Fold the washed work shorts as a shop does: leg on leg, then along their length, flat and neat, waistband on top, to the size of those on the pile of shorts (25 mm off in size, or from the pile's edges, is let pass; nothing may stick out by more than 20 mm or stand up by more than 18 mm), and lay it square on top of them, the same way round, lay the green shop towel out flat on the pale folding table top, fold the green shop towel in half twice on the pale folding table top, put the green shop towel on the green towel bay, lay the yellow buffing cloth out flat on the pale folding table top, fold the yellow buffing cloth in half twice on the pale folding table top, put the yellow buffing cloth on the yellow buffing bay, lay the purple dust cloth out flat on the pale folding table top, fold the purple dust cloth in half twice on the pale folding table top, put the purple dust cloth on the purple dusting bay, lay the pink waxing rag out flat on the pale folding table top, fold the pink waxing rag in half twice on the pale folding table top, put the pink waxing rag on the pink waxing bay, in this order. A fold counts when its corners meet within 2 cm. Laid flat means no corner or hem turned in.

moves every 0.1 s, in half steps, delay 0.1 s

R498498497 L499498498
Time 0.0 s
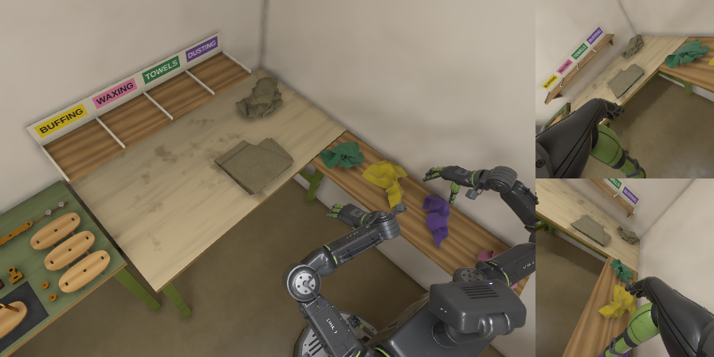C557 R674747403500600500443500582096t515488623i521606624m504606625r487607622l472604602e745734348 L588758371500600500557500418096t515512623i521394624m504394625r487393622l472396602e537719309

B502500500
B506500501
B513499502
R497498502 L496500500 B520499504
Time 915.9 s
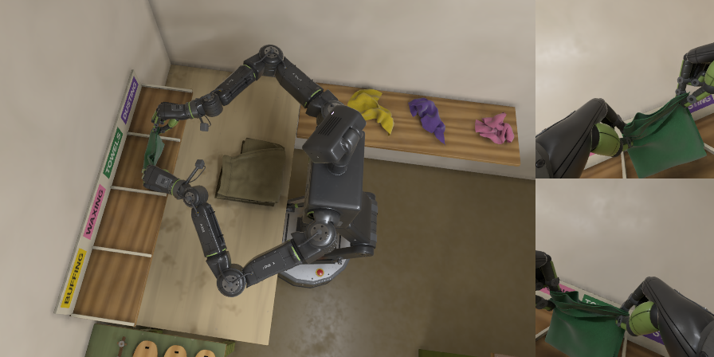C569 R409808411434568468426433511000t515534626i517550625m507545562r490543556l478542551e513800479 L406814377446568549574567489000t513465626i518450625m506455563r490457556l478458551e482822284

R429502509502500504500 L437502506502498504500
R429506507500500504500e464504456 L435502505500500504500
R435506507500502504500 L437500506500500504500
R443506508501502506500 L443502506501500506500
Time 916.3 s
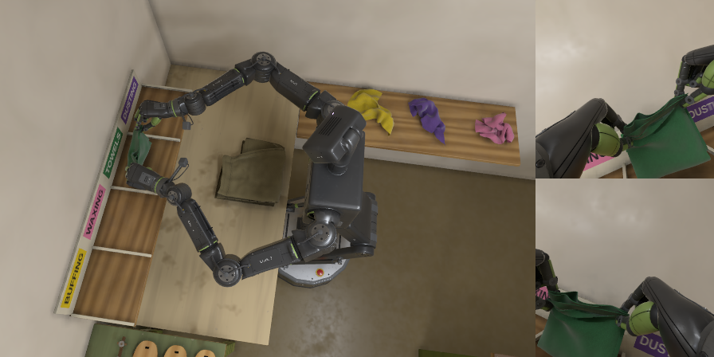C569 R394808413432567468428432510000t515534626i517550625m507545562r490543556l478542551e506800471 L392814379444567549572568489000t513465626i518450625m506455563r490457556l478458551e479820291

R449510509 L449504505
R457510508 L455506504500498504500
R465510507500500502500 L462510502
R473512505 L472516501500500502500
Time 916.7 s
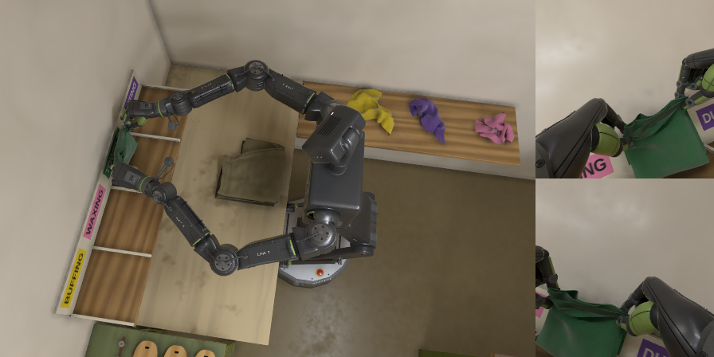C569 R381810415431565469429430510000t515534626i517550625m507545562r490543556l478542551e499802461 L378815380442565549570570490000t513465626i518450625m506455563r490457556l478458551e476818301

R481514504 L482514500
R488512503 L490512501
R494510501 L494510499
L498506498
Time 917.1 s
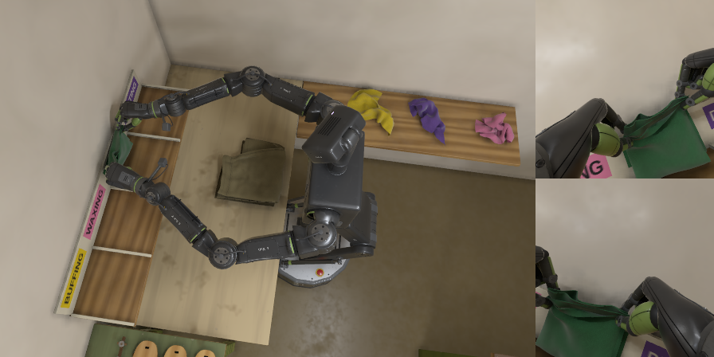C569 R376813416431565469430430510000t515534626i517550625m507545562r490543556l478542551e498803458 L374818381442565550570571490000t513465626i518450625m506455563r490457556l478458551e476818304

R502498500
hold
R504498500
hold
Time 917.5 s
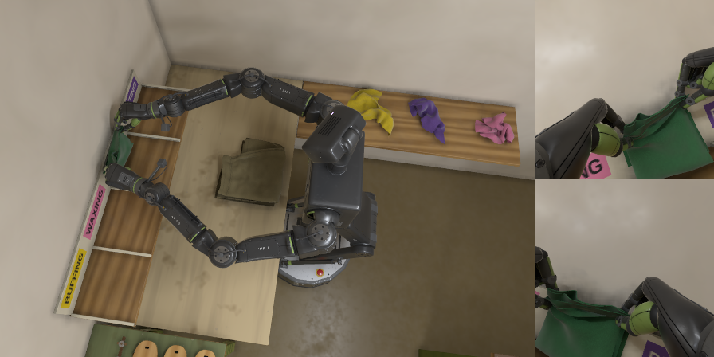C569 R375814416430565469430429510000t515534626i517550625m507545562r490543556l478542551e497803457 L373819381442565550570571490000t513465626i518450625m506455563r490457556l478458551e476818305

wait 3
R498502502 L502504500
R494506503500500502500 L498510504e499494514
R494510501 L496514504
R496512502 L498512504
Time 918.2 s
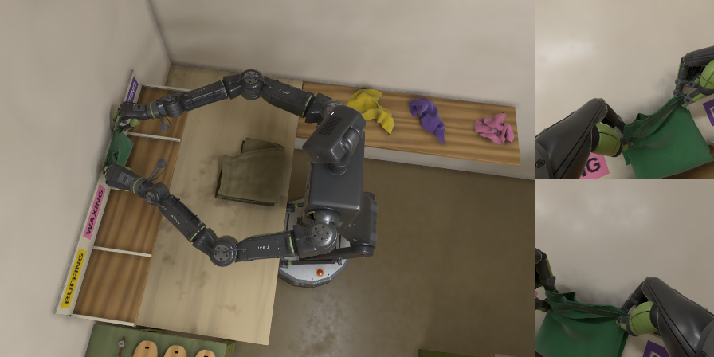C569 R374815417430564469430429510000t515534626i517550625m507545562r490543556l478542551e497804456 L373821382442564550570571490000t513465626i518450625m506455563r490457556l478458551e476818306

R502512500 L504514502
R512508499502500502500 L510510501
R528508497 L520506498
R543506494500500502500 L528504497502500502500
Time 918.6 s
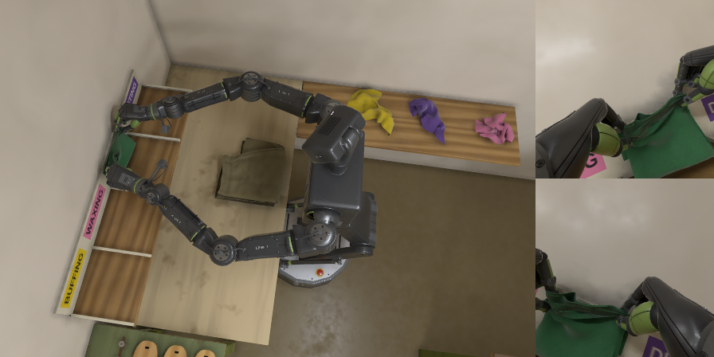C569 R374818417430564469431428510000t515534626i517550625m507545562r490543556l478542551e496807456 L373824382442565549570571490000t513465626i518450625m506455563r490457556l478458551e476820307

R551506493500500502500e522526538 L533504495
R551508493500500502500 L532506497500500502500
R549512493500500502500 L530508497500500504500
R545514491502500504500 L528510497
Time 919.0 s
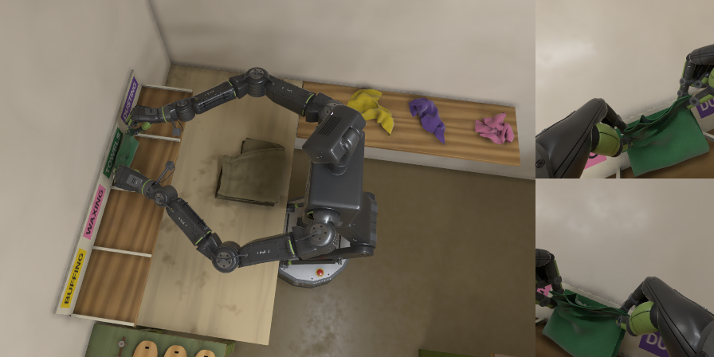C569 R384820416428563470432428510000t515534626i517550625m507545562r490543556l478542551e501813465 L379825381441563549569572490000t513465626i518450625m506455563r490457556l478458551e478826302

R543518490 L526512497502500502500
R543522492500498502500 L526514497502500504500
R541522492500498502500 L528518497
R539522492500500504500 L528518497
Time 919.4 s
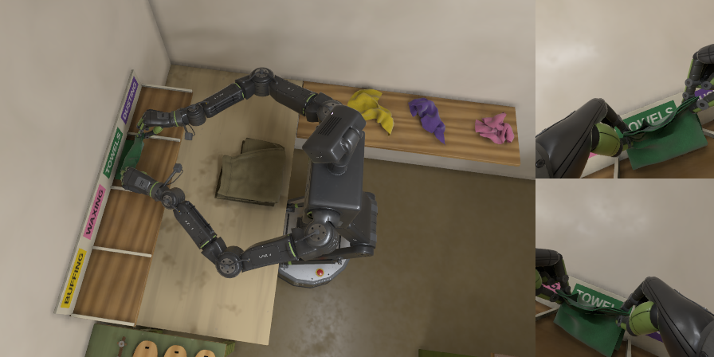C569 R393825414427561470433426510000t515534626i517550625m507545562r490543556l478542551e506821470 L384829381439562550567574491000t513465626i518450625m506455563r490457556l478458551e480833299

R537526490500500504500e517530510 L526520497500500504500
R533530493502500504500 L524522496
R529534493 L524524496502500504500
R527534495500500504500 L522524496502500504500
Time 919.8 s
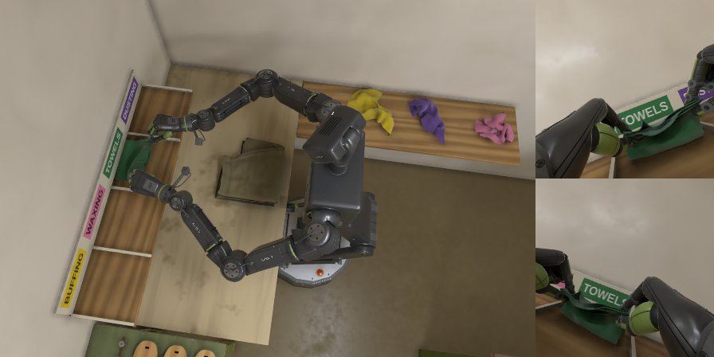C569 R400831413425560470436424509000t515534626i517550625m507545562r490543556l478542551e511827473 L390833380438560550565575491000t513465626i518450625m506455563r490457556l478458551e484839297

R522532496 L520522498
R519530496 L518520500
R514524497 L514518499
R512520497 L512516499
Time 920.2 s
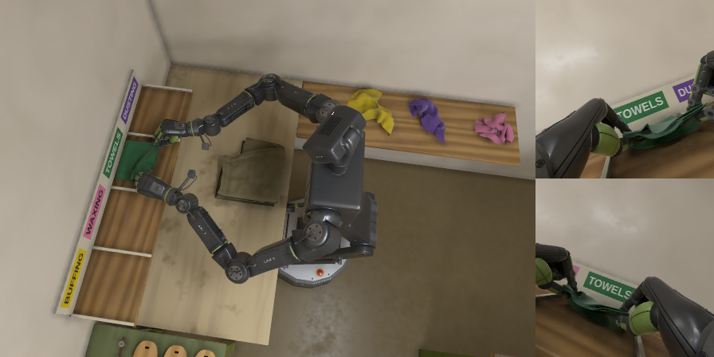C569 R405838412424558470437423510000t515534626i517550625m507545562r490543556l478542551e515835474 L393839380437559550564576491000t513465626i518450625m506455563r490457556l478458551e487846296

R508516497 L508512499
R506510497 L506508497
R504504498
L504498498
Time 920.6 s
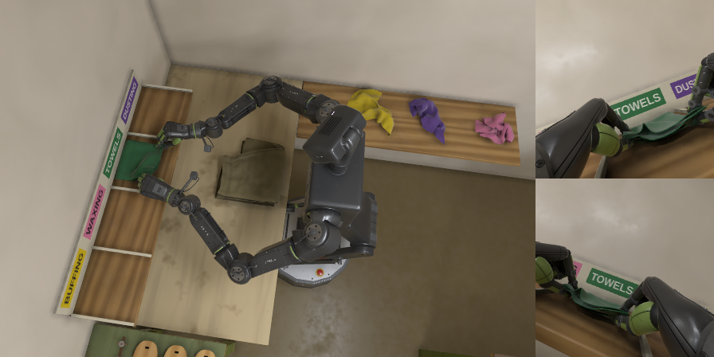C569 R406841412424558470437423510000t515534626i517550625m507545562r490543556l478542551e516838473 L394842380437559550564576491000t513465626i518450625m506455563r490457556l478458551e489848296

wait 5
L502496498
hold
hold
hold
R506498499 L504498498500500502500
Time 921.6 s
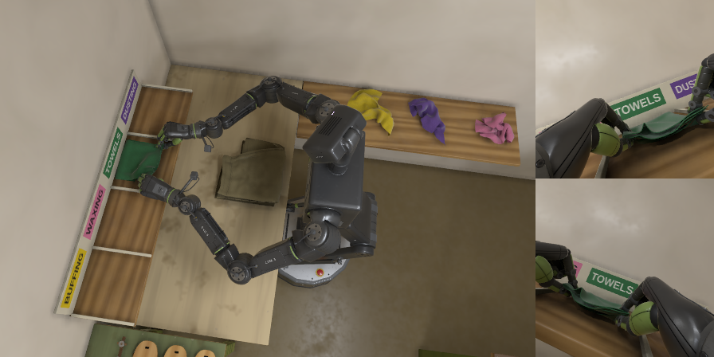C569 R406842412425558470437423510000t515534626i517550625m507545562r490543556l478542551e516838473 L395841380437559550564576491000t513465626i518450625m506455563r490457556l478458551e489848296

R508498497 L506498499
R510498497502500500500 L510498499
R510498499 L512500497e501496494
R512500499 L512500497500502500500
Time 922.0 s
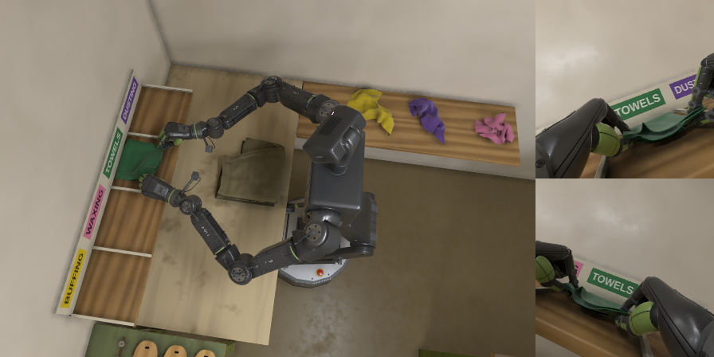C569 R407842411425559470437423509000t515534626i517550625m507545562r490543556l478542551e517838474 L396841380436559550564577491000t513465626i518450625m506455563r490457556l478458551e489849295

R512500497 L512498497
L510500497
R506496499 L508500497
hold
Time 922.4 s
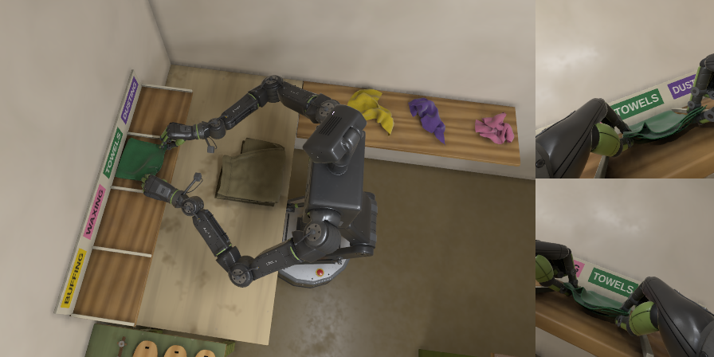C569 R409842411425559470437423509000t515534626i517550625m507545562r490543556l478542551e518839474 L398842379437559551564577490000t513465626i518450625m506455563r490457556l478458551e490849293

L504498498500500502500
hold
hold
L502496500
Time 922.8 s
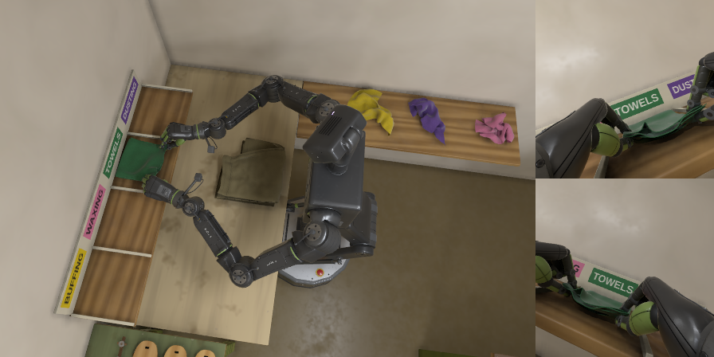C569 R409842411425559470437423509000t515534626i517550625m507545562r490543556l478542551e518839475 L398842379436558551563577490000t513465626i518450625m506455563r490457556l478458551e490849293

Ri503483493
Rt502514495i502491496m500499503r500499502l500499501 Lt503487495i500509496m500500502r500501502l500500501
Rt500501498i499507500m500498507r500499504l501499503 L502496498t503499498i498493500m500500506r500502506l501502505
R504496498t500492499i498516500m500500508r500497507l501498507 L502494498t502509499i497483500m500503509
Rt500489500i498516500m500501507r500498508l500499505 Lt502511500i498483500m500501508l501502506
R504496498m500500502r500499505 L504496498t501510500i499487500m500500505r500500502
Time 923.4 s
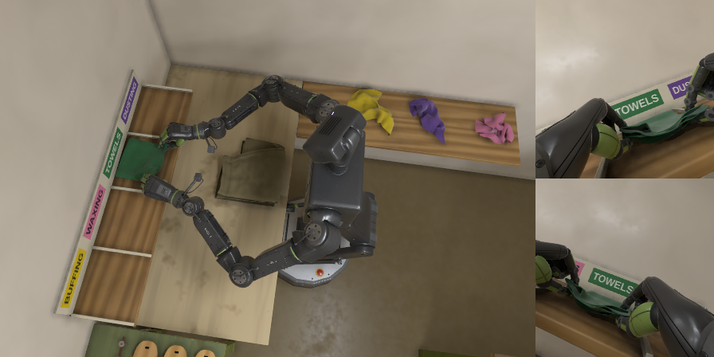C569 R409842411425559470437423509001t515534624i516557625m507543569r490541560l479540554e518839475 L398842379436558551563577490001t515466624i516443625m506456569r490459561l479460555e490849293

R504494496500498498500t500496500m499500502r500500502l500500502 L504496496t500504500i499496500m500500502r500500502
Ri500501500m499500502r500500501 L504496496500498498500m500500501r500500502l500500502
R506496499500500500500m500500502r500500501 L506496497t500499500i500501500m500500501r500500502
R514498499l500500501 L513498495t500499500r500500502
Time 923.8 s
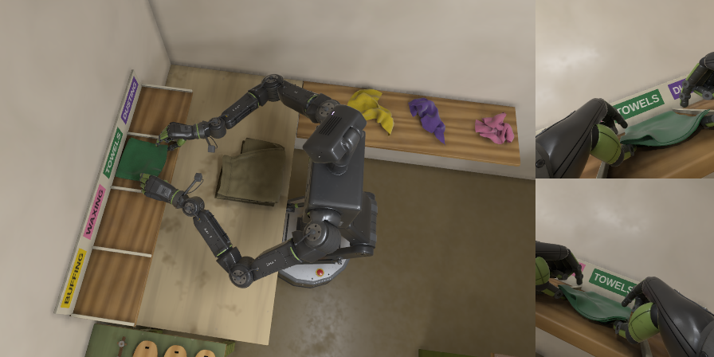C569 R409841411425559470436424508016t515525624i515569626m506544573r490540565l478539558e518838475 L398841379436559550563577491016t515475624i515432625m506457574r490459563l479461559e490849293

R522498502m500500501e507496509 L519500492r500500502
R526498503 L525498490
R528498503 L529498489
R528498499 L533498489
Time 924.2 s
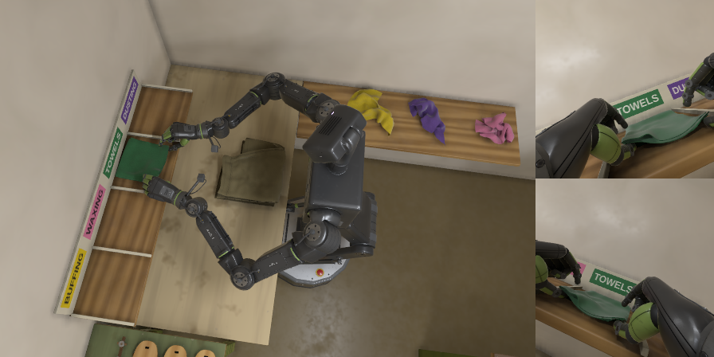C569 R413841411425559470436424509016t515525624i515569626m506544574r490540566l478539559e520837477 L402841377436559550564577491015t515474624i515432625m506457574r490459566l479461560e492850291

R528496499t500501500 L537496490
R530496501 L541496488
R530494501 L544494486
R532488501500500498500 L544490484
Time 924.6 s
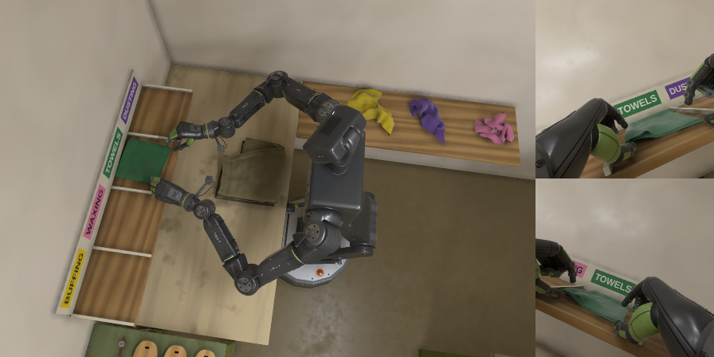C569 R419841411425559470436424509015t515526624i515569626m506544574r490540566l478539559e523838480 L409841375436559550564577491015t515474624i515432625m506457574r490459566l479461560e495852286

R536482502498500496500 L544482484500500498500
R536476502 L544476486500500496500e503484472
R534472503500500498500e510474519 L541472488498502496500
R528474503500500496500 L533472487
